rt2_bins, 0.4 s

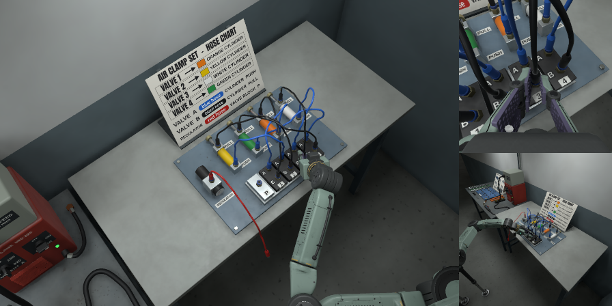R 795 131 935, 71 -11 -70, -17 -98 -2, 13. Base. Camera 185 543 2236, 48 -12 -87, -32 -95 -5

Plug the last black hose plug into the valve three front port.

0 128 128 128 128 128 128 200 128 128 128
